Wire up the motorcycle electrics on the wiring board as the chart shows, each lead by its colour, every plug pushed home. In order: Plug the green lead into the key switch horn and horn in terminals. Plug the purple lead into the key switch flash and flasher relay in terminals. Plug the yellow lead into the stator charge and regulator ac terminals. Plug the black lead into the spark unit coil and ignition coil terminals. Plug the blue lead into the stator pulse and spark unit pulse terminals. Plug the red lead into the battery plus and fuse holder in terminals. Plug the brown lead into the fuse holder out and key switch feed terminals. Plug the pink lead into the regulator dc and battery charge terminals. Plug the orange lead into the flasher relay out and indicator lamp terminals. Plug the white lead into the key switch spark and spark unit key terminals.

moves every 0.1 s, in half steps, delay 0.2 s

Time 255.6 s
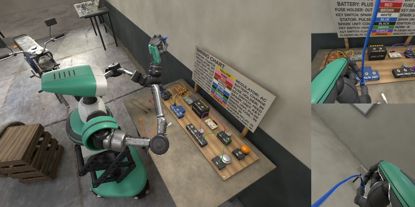C546 R502587455570453553438423515001t522534607i519556608m507545563r490543556l478542551e488675354 L491691455531580449421492440006t518469606i518438608m507457574r490460566l479461560e403676527

Lt500497500i501505500
Lt500496500i501505500
Lt500495497i501506496m500500499r500500499l500500499
Lt501488493i502512491m500500497r500500497l500500497
Lt503482489i504517487
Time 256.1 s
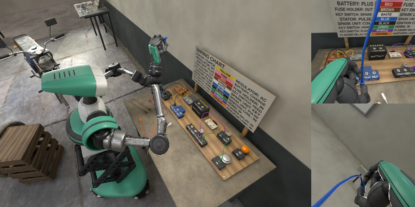C546 R502587455570453553438423515001t522534607i519556608m507545563r490543556l478542551e488675354 L491691455530581449420492440002t517467607i519443609m507457574r490460566l479461560e403676527

Lt503484491m500500497r500500497l501500497
Lt503487494i500513492m500500497r500500497
L500500500t502492498i501509496m500500497r500500497l501499498
Lt502494498i502508496m500500497r500500497l500499498
Rt497519488 Lm500500497l500500498
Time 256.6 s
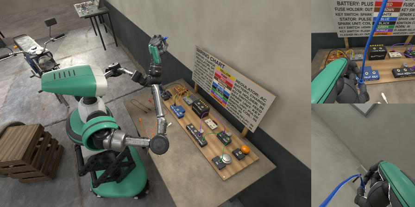C546 R502587455570453553438423515001t522534607i519556608m507545563r490543556l478542551e488675354 L491691455530581449420492440000t517464605i519445607m507457570r490460561l479461556e403676527

L500498500m500500497r500499497l500500498
hold
Lt501493497m500500497l500499498
Lm500499498r499499498
hold
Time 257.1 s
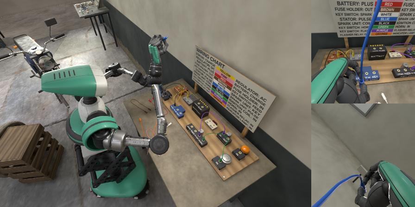C546 R502587455570453553438423515001t521534607i519556608m507545563r490543556l478542551e488675354 L492691455530581449420492440000t518465605i520444608m507457565r490459558l479460552e403676527

Lt501494498i500507496r500499499l500499500
Lt501498499i500502499r500500501l500500501
Lt500501500i500499500m500501501
Lt500501500r500501501
Lt500502500i500499499
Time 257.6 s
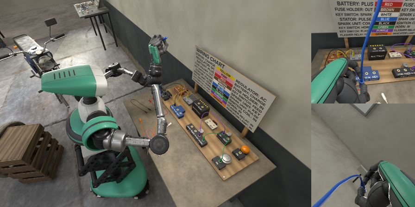C546 R502587455570453553438423515001t521534607i519556608m507545563r490543556l478542551e488675354 L492691455530581449420492440001t518465606i520443609m507456564r490458557l478459552e403676527

Lt500503500i500498500
Lt500506500i500493500m500500501r500500501l501501501
Rt497519487 Lt499506502i498492500m500500505r500500502l500500502
Lt500503501m500500506r500499504l501502503
Lt499500500i498498499m500500506r500500504l500501505
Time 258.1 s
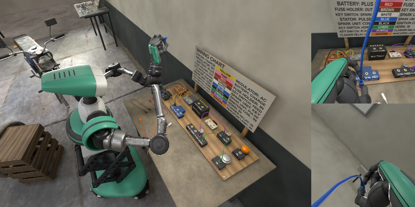C546 R502587455570453553438423515001t520534607i519556608m507545563r490543556l478542551e488675354 L492691455530581449420492440011t518472606i520436608m507457566r490459559l478460553e403676527

Li499500500m500500505r500500504
Lt500499500r500500502
Rt501516491i504483488 Lr500500502l501500502
Rt502510495i503487491m500501499r500501499l500500499 Lr500500502
Rt503507498i502489493
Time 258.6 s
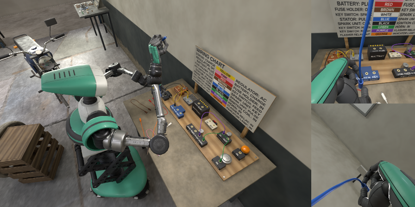C546 R502587455570453553438423515000t513536605i518556608m507545563r490543556l478542551e488675354 L492691455530581449420492440011t517472607i518434608m507457574r490459564l478461558e403676527

Rt504508497 Lr500501501
Ri503488492 Lr500501501
Rt504509496
Rm500499501r500500501
Rt503510495
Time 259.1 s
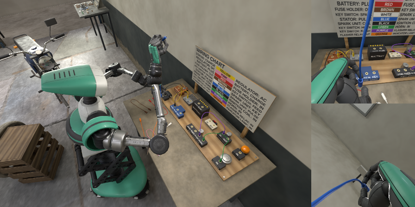C546 R502587455570453553438423515001t514535605i518556608m507546562r490543555l478542550e488675354 L492691455530581449420492440011t517472607i518434608m507457574r490460566l479461559e403676527

Rt503511495i503487491
hold
hold
Rt503512495
Rt503512494i503486490
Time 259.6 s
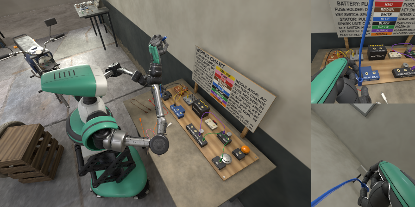C546 R502587455570453553438423515000t515535605i519556608m507545563r490543556l478542550e488675354 L492691455530581449420492440011t517472607i518434608m507457574r490460566l479461559e403676527

Rt504513494
hold
hold
Rt504514493i503485490
hold
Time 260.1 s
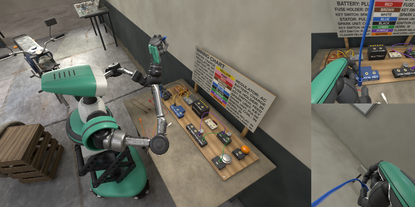C546 R502587455570453553438423515000t515535605i519556607m507545563r490543556l478542550e488675354 L492691455530581449420492440011t517472607i518434608m507457574r490460566l479461559e403676527

Rt504515493 L499498502499500496500
L501498504497500489500
Rt504516492i504484489 L500498508493500486500
L500500508493500486500
L500498506495500486500
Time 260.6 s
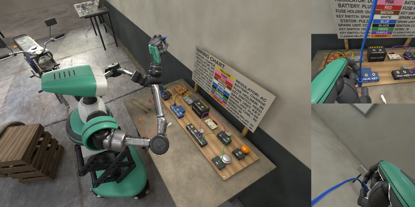C546 R502587455570453553438423515000t516535605i519556608m507545563r490543556l478542550e488675354 L492691456534578448420495440011t517472607i518434608m507457574r490460566l479461559e401676527

Rt504517491i504483488 L499500502497500489500
L498498501
L498500501499500498500
hold
hold
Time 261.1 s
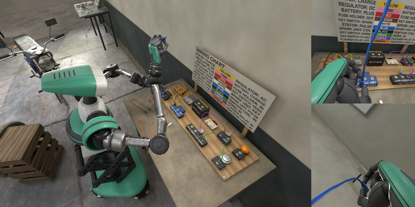C546 R502587455570453553438423515000t516535605i519556608m507545563r490543556l478542550e488675354 L492691457541573446420500440011t517472607i518434608m507457574r490460566l479461559e397679529

hold
hold
hold
hold
hold
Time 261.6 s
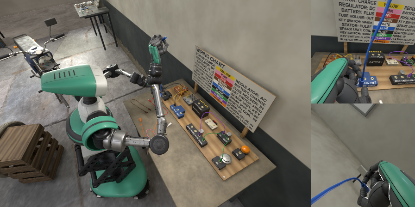C546 R502587455570453553438423515000t516535605i519556608m507545563r490543556l478542550e488675354 L492691457541573445420500440011t517472607i518434608m507457574r490460566l479461559e397679529

hold
hold
hold
Rt505517492
hold
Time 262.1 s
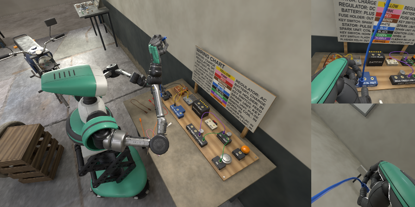C546 R502587455570453553438423515000t516535605i519556608m507545563r490543556l478542550e488675354 L492691457541573445420500440011t517472607i518434608m507457574r490460566l479461559e397679529

hold
hold
hold
hold
hold
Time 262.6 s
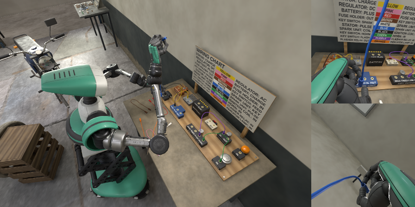C546 R502587455570453553438423515000t517535606i519556608m507545563r490543556l478542550e488675354 L492691457541573445420500440011t517472607i518434608m507457574r490460566l479461559e397679529

hold
hold
L501498504
L502498509
hold
L499500504
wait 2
